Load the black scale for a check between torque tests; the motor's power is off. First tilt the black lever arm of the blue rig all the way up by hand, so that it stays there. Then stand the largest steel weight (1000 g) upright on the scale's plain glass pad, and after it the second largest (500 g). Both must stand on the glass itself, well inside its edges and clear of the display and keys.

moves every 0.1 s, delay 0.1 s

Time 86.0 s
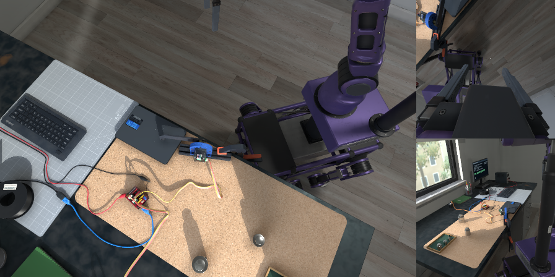C570 R503665410500600501473500596080e584600379

hold
R499502498
R497504494
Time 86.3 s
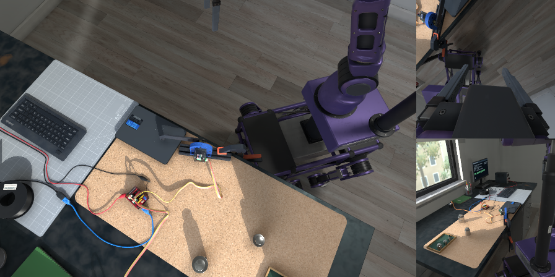C570 R503665410500600501473500596080e584600379

R493509486
R489515479500501499500
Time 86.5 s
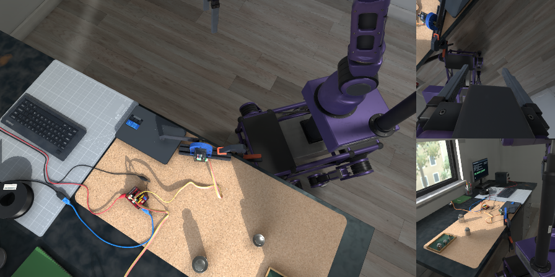C570 R502666408500600501473500596080e584600378

R485521471500503498500
R482526465500505497500
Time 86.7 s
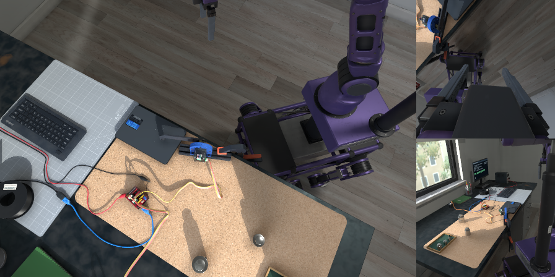C570 R499670403501600501474500597080e583601378

R482528462500506496500
R481528461500507495460
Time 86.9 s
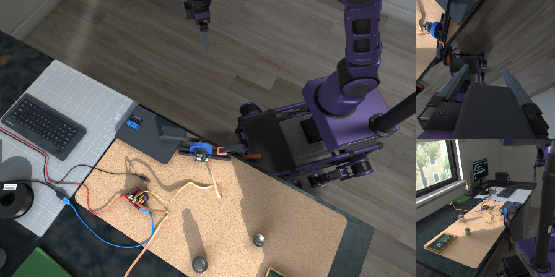C570 R495676395504600501478500598080e579603376

R481528460500507495460
R481529460500507495460
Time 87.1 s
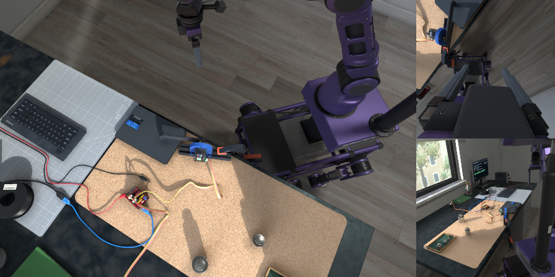C570 R491682387508600500484501599071e573605374

R481528461500507496468
R481528461500507495500
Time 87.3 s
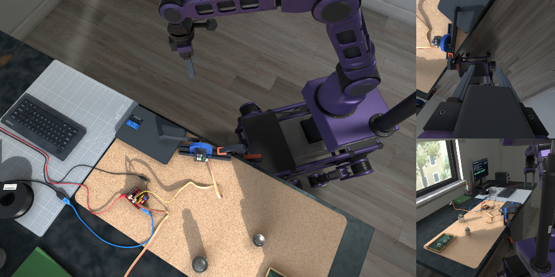C570 R487688378512599500489501599042e567609371

R482529461500507495500
R482530463500507495500
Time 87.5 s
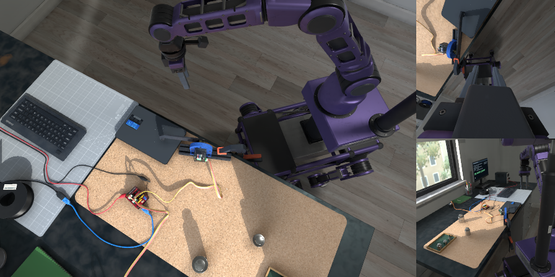C570 R482694370516599500495501600032e560614368

R483532463500508495500
R483534464501508496500
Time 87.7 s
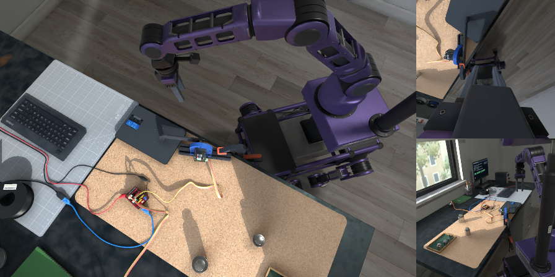C570 R478701362520598499500501600032e553620364

R486535466500507496500
R487538467500506496500
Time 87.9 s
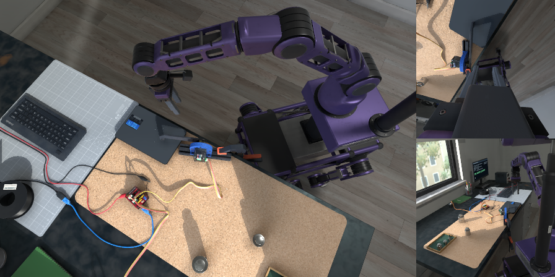C570 R475708354523597498506500600032e547627361

R489541473500505497500
R493544476500503498500
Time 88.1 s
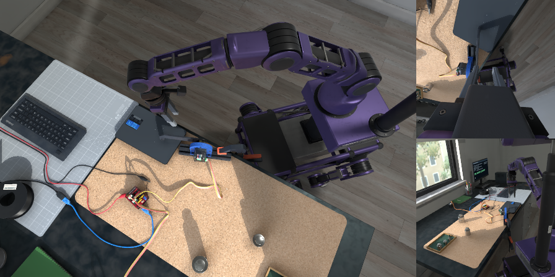C570 R472717347526597497511500599032e542635358

R497543485500502499500
R501541492
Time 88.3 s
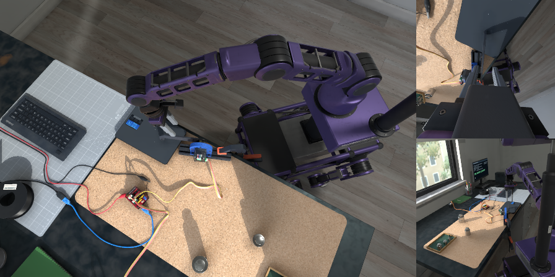C570 R471727342527596497512500599032e538643355

R503534497
R504527499
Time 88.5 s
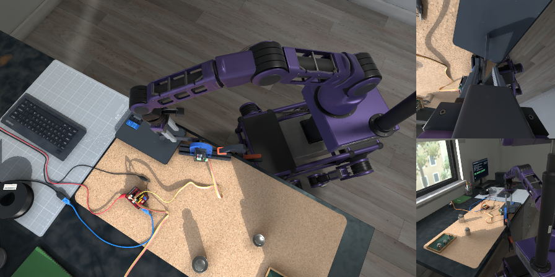C570 R471735341528596497513499599032e536647354

R503519500
R502512500
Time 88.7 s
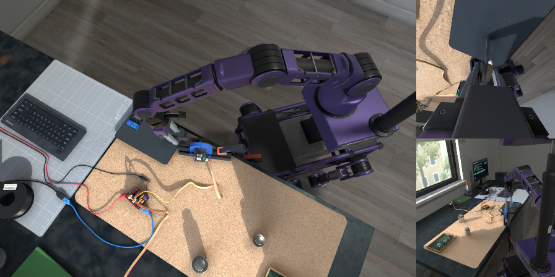C570 R472741341527596497513500599032e536648354

R500506500
R500502500
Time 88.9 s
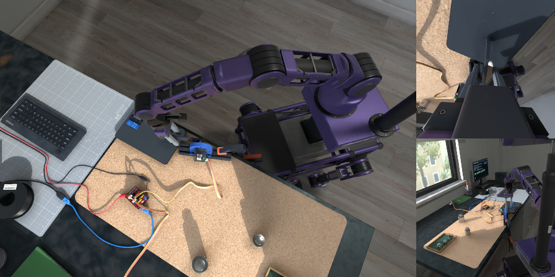C570 R472743341527596497513500599032e536649354

hold
hold
R500500500500500500484
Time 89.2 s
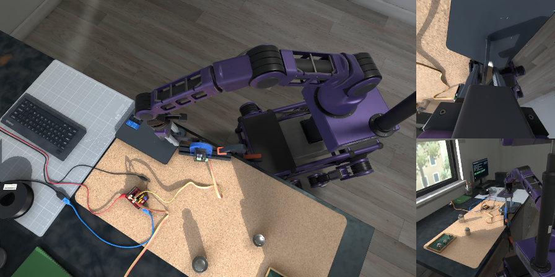C570 R472743341527596497513500599032e535649354

R500500501
R500500502500500500469
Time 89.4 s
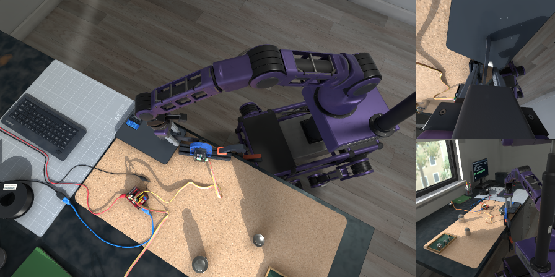C570 R472743341527596497513500599031e535649354

hold
hold
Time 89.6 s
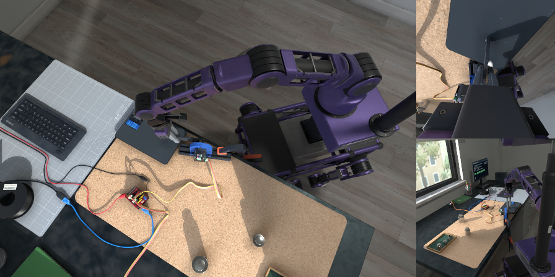C570 R472743341527596496513500599005e536649354

hold
hold
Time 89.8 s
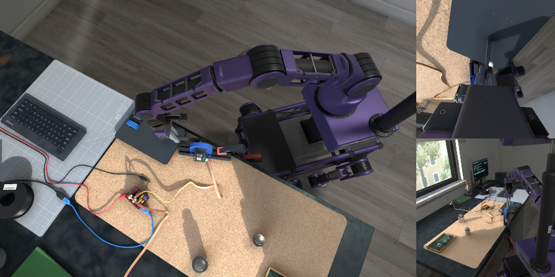C570 R472743341527596496513500599005e536649354

R500498503500500502500
R500495503501500505500
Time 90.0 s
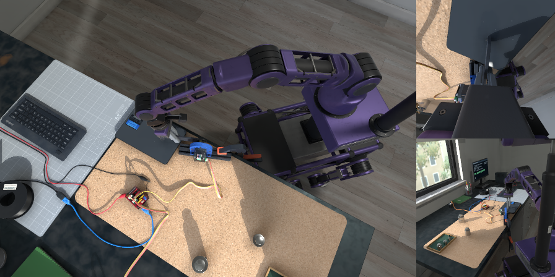C570 R472743341527596496513500599005e536649354

R500491503501500509500
R500489503502500512500
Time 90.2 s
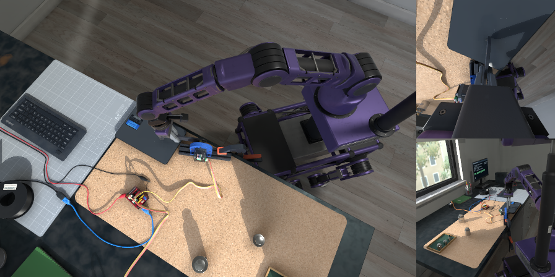C570 R472742341523597497513500599005e537646353

R501486503502500515500
R501485503502500516500
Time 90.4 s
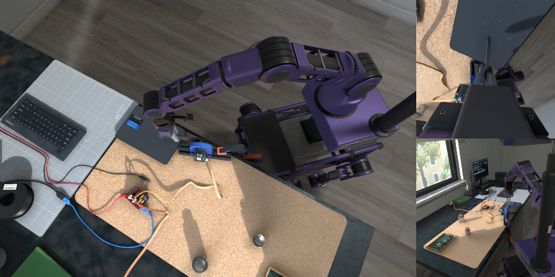C570 R472740341513599498513500599005e541638352

R503485503502500516500
R504485503502500515500
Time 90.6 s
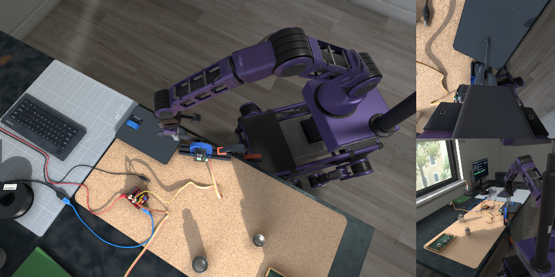C570 R472737341499600500513500599005e548630351

R505484503502500515500
R506485503502500515500
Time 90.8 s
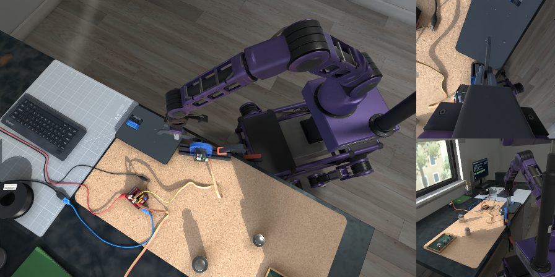C570 R473734341486599502513500599005e554623349

R507485503502500515500
R507485503502501515500
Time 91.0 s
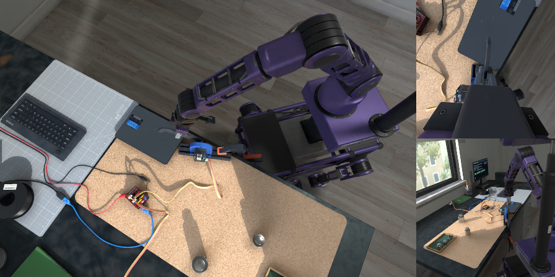C570 R474731341473596503513500599005e561618348

R508486503502501515500
R509486503502500514500
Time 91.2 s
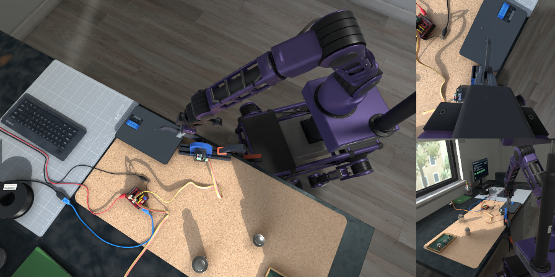C570 R475728340461592505513500599005e567614345

R509487502502500513500
R508489503502500511500
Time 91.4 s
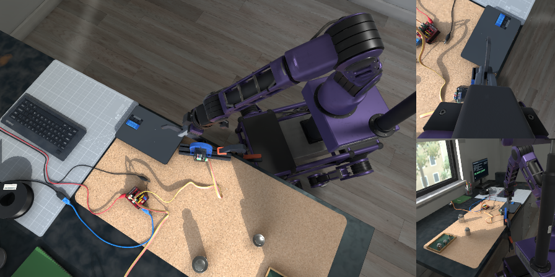C570 R477726340449586507513500599005e573612341

R506491503501500507500
R504493503500500503500
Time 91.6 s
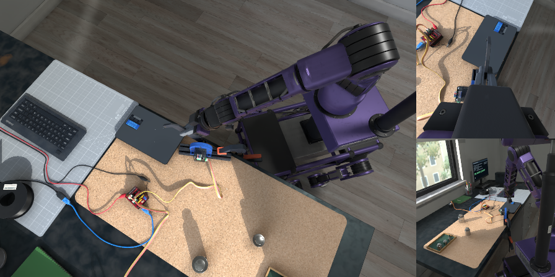C570 R478724340441580508513500599005e578612335

R503495503
hold
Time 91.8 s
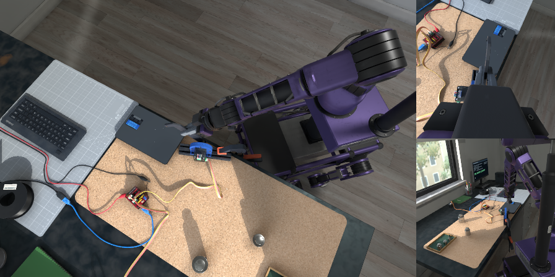C570 R479723340438578508513500599005e581612332

hold
R501497503500500497500
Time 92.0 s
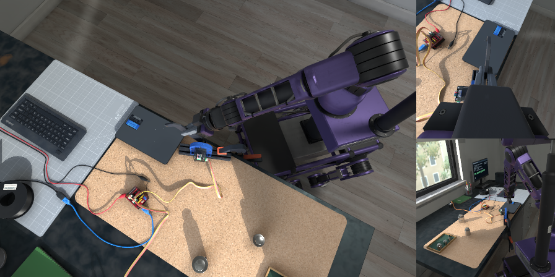C570 R479723340437578508513500599005e581612332

R500497503500500496523
hold
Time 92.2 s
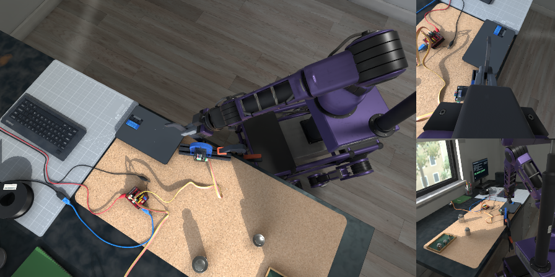C570 R479723340438578508513500599006e581612332

R500498501499500498500
hold
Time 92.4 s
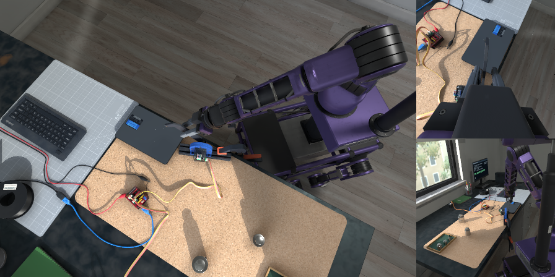C570 R479722341440579508513500599028e580611334

R500500500
hold
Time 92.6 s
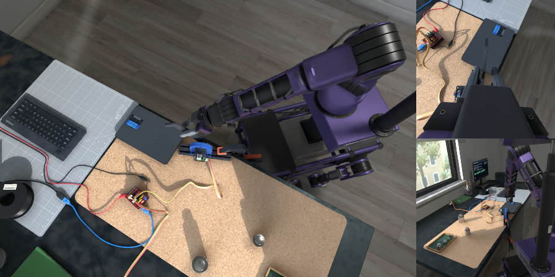C570 R479722341440580508513500599028e580611335

hold
R503496500
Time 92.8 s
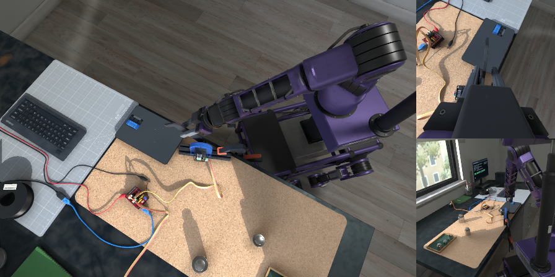C570 R479722341440580508513500599028e580611335

R507490499
R513483497
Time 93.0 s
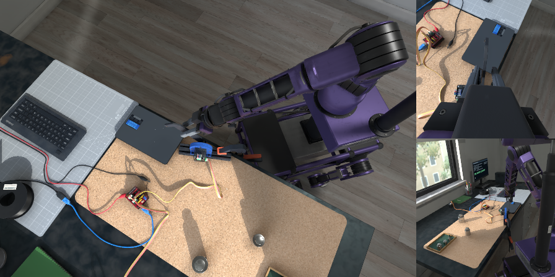C570 R480721341440580508513500599028e580610335

R517478493
R517480480500499499500
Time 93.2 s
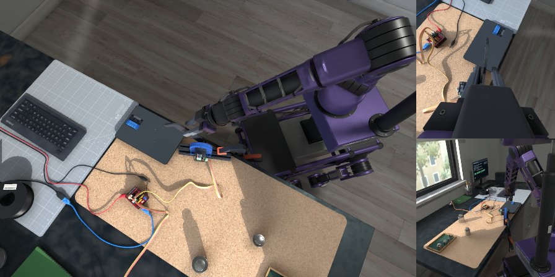C570 R483717340440580508513500599028e584608336

R515485466500497499500
R511493455501494498500
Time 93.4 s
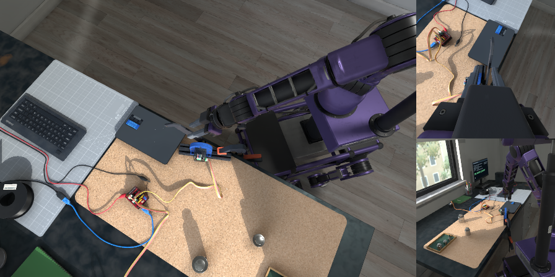C570 R486713334441580507512501599028e590606336

R508499447500491498540
R505505444500489497540
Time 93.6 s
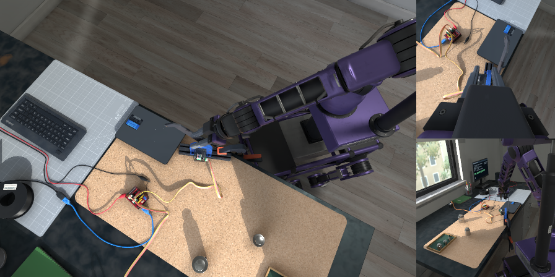C570 R489712324441581504506500600028e594606334

R504506445500488496540
R503507445500488496531
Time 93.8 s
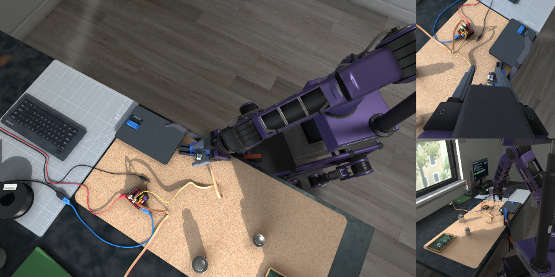C570 R490713312443582499498500600055e593607331

R503508444500488496500
R503508444500487496500
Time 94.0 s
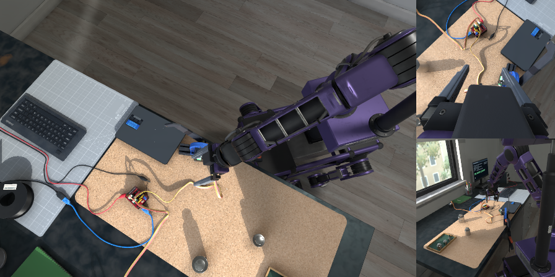C570 R490714300446584494489499599079e591609330

R503507446500488496500
R503507446500488497500
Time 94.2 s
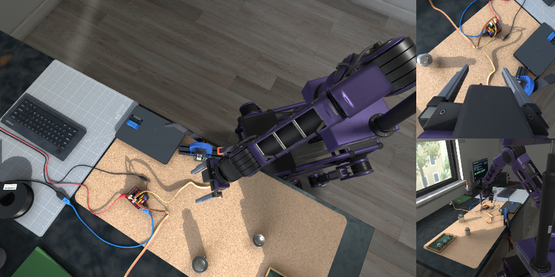C570 R491716288449586490480500598079e588611327

R504508444501487497500
R504507446501487496500
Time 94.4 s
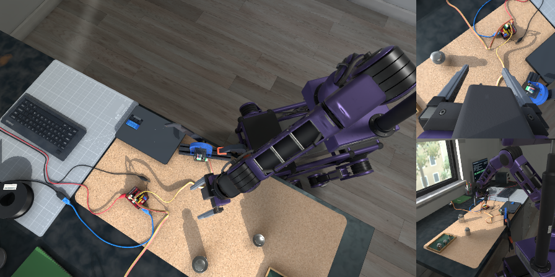C570 R491718276452587486471499596079e585615324

R504507445501488496500
R503508446501488497500
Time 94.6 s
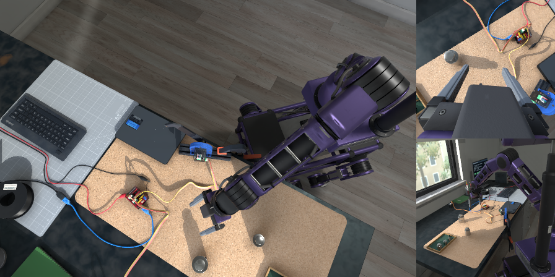C570 R492719264457588483462499592079e582619321

R503510447501488497500
R503512450500491498500
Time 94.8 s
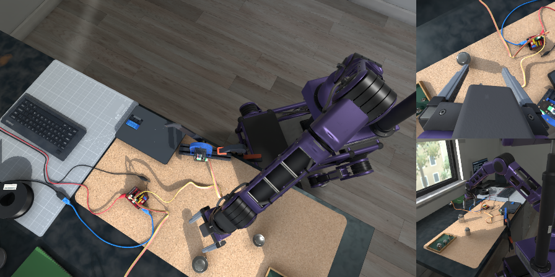C570 R493721252460590480454499589079e578624317

R503515454500493498500
R503517465500495499500
